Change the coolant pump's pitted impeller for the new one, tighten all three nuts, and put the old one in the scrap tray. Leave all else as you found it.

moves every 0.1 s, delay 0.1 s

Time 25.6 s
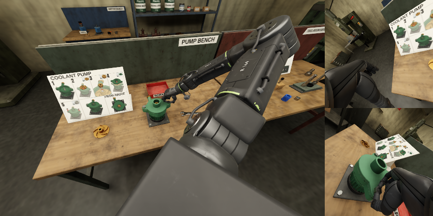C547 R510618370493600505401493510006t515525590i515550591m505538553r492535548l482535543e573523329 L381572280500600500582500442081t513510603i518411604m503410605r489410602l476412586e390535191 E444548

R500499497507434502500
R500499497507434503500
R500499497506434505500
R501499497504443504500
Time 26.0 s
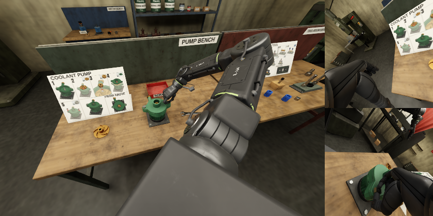C548 R509618369485599505429493429006t515525591i516550592m505538553r491536547l482535543e569537336 L381572280500600500582500442081t513510603i518411604m503410605r489410602l476412586e390535191 E444548

R501499497502463503500
Rt501506497i501495497
R500499498501495500500t500501500i500499500
R500499498501500500500t500499500i500501500
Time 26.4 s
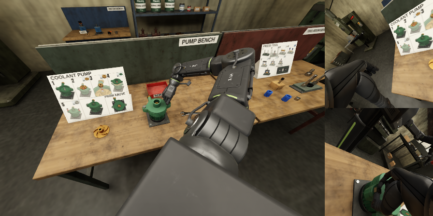C548 R510618368481598501456493411006t515525591i516550592m505538553r491536547l482535543e567544339 L381572280500600500582500442081t513510603i518411604m503410605r489410602l476412586e390535191 E444548

R500499498501502500500t500498500i500501500
R500499498500512499500t500497500i500502500
R500499499498532497500t500497500i500502500
R500499499496550496500t499494500i499507500m500499503r500500501l500499501
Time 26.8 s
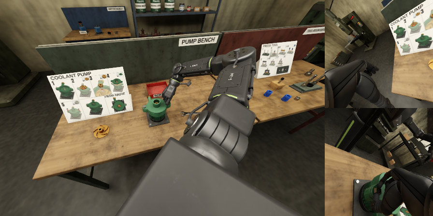C547 R509618368482598503449493414010t515522591i516552592m505538553r491536547l482535543e567543339 L381572280500600500582500442081t513510603i518411604m503410605r489410602l476412586e390535191 E444548

R501499500495562496500t500496499i499506499m500500505r500500503l500500503
R502499500494566497500m500500505r500499503l500499503e512464480
R503499501493568498500t500501500m500500505r500498505
R503499501493568499500t500503500i499500500m500499504r500499503l501498503
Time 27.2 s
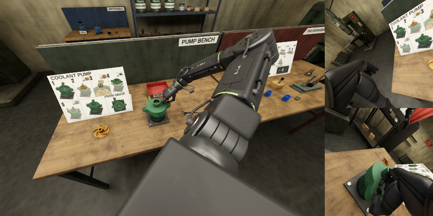C547 R509618369490599506406493467018t514518590i515558591m505538558r491535550l482534546e570530334 L381572280500600500582500442081t513510603i518411604m503410605r489410602l476412586e390535191 E444548

R504499500493568501500m500499504r500500503
R504499500493567502500r500500502l501499503
R504500499494567503500
R504500498494567504500r500500501e508502494
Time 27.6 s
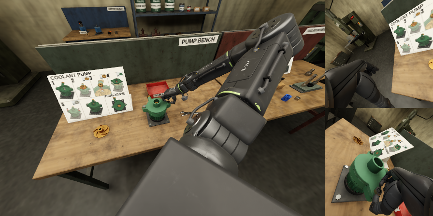C547 R510618370493600503410493544014t514521590i514558592m505537562r491534554l482533549e573522328 L381571280500600500582500442081t513510603i518411604m503410605r489410602l476412586e390535191 E444548

R503500498495567505500r500500501l500500501e507511500
R503499497496567506500
R502499497498567507500
R502499496499567507500r500499501
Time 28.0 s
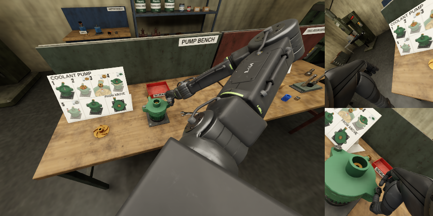C547 R511618370489599504477493597014t514521590i514558592m505537562r491534555l482533550e576527328 L381572280500600500582500442081t513510603i518411604m503410605r489410602l476412586e390535191 E444548

R501499495501567507500
R501499495502557505500
R500499495502536503500
R500499497501517501500
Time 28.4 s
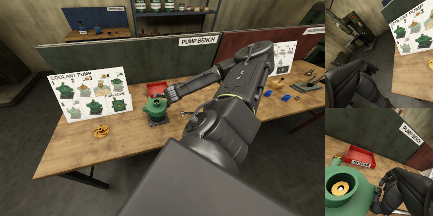C547 R511618369487598513542493591014t514521590i514558592m505537562r491533556l482533550e573540334 L381572280500600500582500442081t513510603i518411604m503410605r489410602l476412586e390535191 E444548

hold
R500499498500502500500t500505500i500495500
hold
R500500499500499500500i500495500
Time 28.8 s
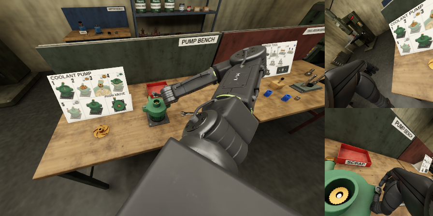C547 R511618369488598514547493588011t514523590i514556592m505537562r491533556l482533550e572541335 L381571280500600500582500442081t513510603i518411604m503410605r489410602l476412586e390535191 E444548

Ri500495500
R501499499500498500500t500500501i501495500
R501499499t500498500i500499499
Rt500503498i501496497m500500499r500501498l500500499
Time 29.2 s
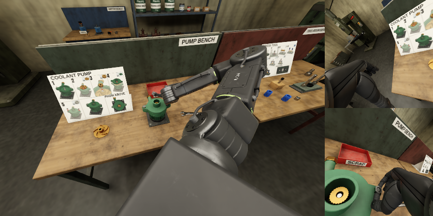C547 R511618369488598514545493589007t514524591i515552592m505537562r491533556l482533550e572540335 L381572280500600500582500442081t513510603i518411604m503410605r489410602l476412586e390535191 E444548

Rt501507496i502493495m500500497r500500497l501500498
Rt501509496i502491496
Rt501509496i501491496m500500497r500500498l501500498
R500498499501498500500m500500497r500500498l501500498
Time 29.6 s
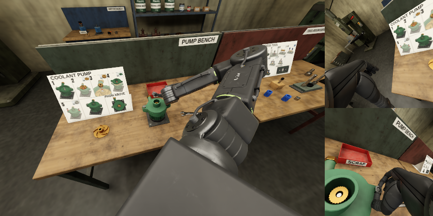C547 R511618369487598514545493589006t515526590i516551591m505537560r491534553l483533548e572540335 L381571280500600500582500442081t513510603i518411604m503410605r489410602l476412586e390535191 E444548

R500499499500480498500t501510496i501490496r500500498
R500499500499460495500m500500497r500500498l500500498
R500498500499443493500r500500498l500500498e510457479
R500498500500436493500
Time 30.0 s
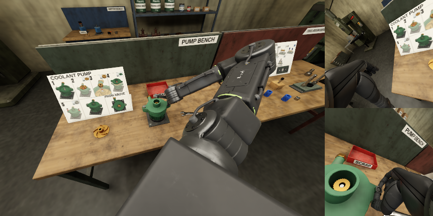C547 R511618370487599510519493598005t515526590i515550591m505537556r492534551l483533546e574536333 L381571280500600500582500442081t513510603i518411604m503410605r489410602l476412586e390535191 E444548

R499498500502433493500m500500498r500500498l500501498
R499498500503433493500
R499498499504433494500
R499498499505433495500m500501498r500501499l500501499
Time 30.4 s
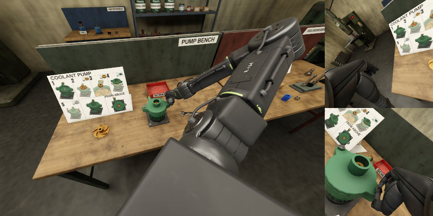C547 R510618370492600503437493578005t514526590i515550592m505537554r492533549l482534544e575522327 L381571280500600500582500442081t513510603i518411604m503410605r489410602l476412586e390535191 E444548

R499498498506433496500
R499498498507433497500
R499498497508433498500
R499499497508434500500r500501499l500501499e494527517
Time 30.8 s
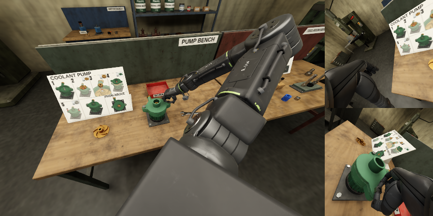C547 R510618370493600505402493520006t514526590i515550592m505538552r492534548l482534543e573522328 L381571280500600500582500442081t513510603i518411604m503410605r489410602l476412586e390535191 E444548

R499499497507434501500
R500498497507434502500
R500498497506434504500
R500498497505436505500
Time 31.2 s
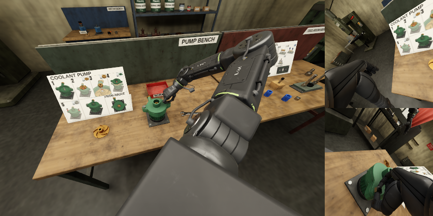C548 R509618369487599506417493445006t514526590i515550592m505538552r492535547l482535542e571532333 L381572280500600500582500442081t513510603i518411604m503410605r489410602l476412586e390535191 E444548

R500499497503453504500
R500499498502473502500t501508497i502493496r500501500
Rt500503499i500497499
R500499498501498500500t500499500i500501500r500499500
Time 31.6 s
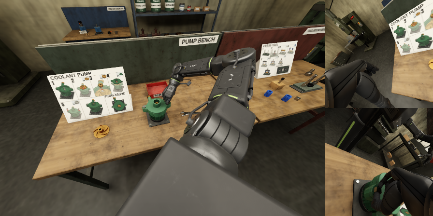C548 R509618368481598501455493411006t515525590i515550592m505538552r492536547l482535542e568543338 L381572280500600500582500442081t513510603i518411604m503410605r489410602l476412586e390535191 E444548

Rt500499500r500499500
R500499499500505500500t500498500i500502500
R500499499499521498500t500498500i500502500
R500498499497542496500t499494501i499506500m500500501r500500501l500500501
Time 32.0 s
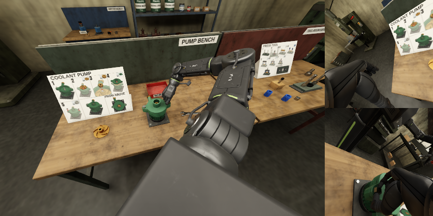C547 R509618369482598503449493414010t515523591i515552592m505538552r492535547l482535542e568542338 L381572280500600500582500442081t513510603i518411604m503410605r489410602l476412586e390535191 E444548

R501499499496557496500t499494499i499507499m500499505l501498502
R502499500495565496500t499497499i499505499m500498506r500499505l500499503
R503499501494567497500t500501499m500499506r500499504l500498505
R503499501493568498500m500500505
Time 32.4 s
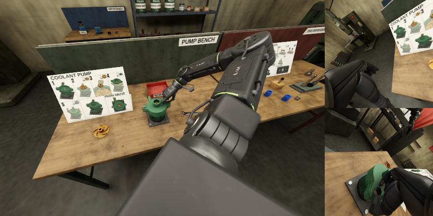C547 R509618369490599506410493458017t514518590i514559592m505536557r492534550l482534545e570532335 L381572280500600500582500442081t513510603i518411604m503410605r489410602l476412586e390535191 E444548

R503499501493568500500r500500502l500500503
R503499500493568502500m500500503l501500501
R504499499493567503500r500500502l501500501
R504500498494567504500l500500501e509496491
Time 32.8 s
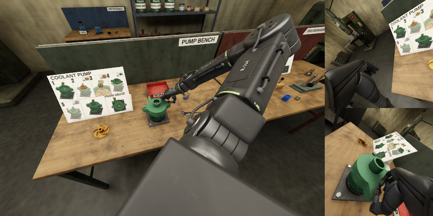C547 R510618370494600504407493535015t514520590i514559591m505536562r492534553l482533548e573523329 L381572280500600500582500442081t513510603i518411604m503410605r489410602l476412586e390535191 E444548

R504500497495567505500r500500502l500500501e507506497
R503500497496567506500l500500501
R503499497497567507500
R503499496498567507500
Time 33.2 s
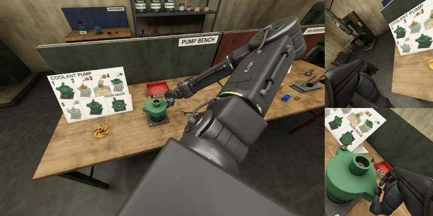C547 R511618370489599504468493594015t514520590i514559591m505536563r492534555l482533550e576525328 L381572280500600500582500442081t513510603i518411604m503410605r489410602l476412586e390535191 E444548

R502499495500567507500
R502500495501565506500
R501499495501547504500
R500499496
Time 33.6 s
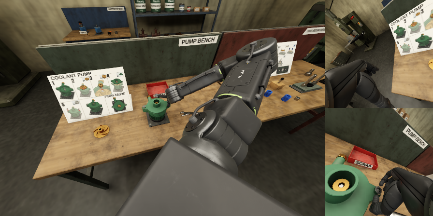C547 R511618370487598512533493594015t514520590i514559591m505536563r492534555l482533550e574535333 L381572280500600500582500442081t513510603i518411604m503410605r489410602l476412586e390535191 E444548

R500499497501510500500
R500499498t500502501i500498500
Rt501504500i501495500
R500499499500499500500
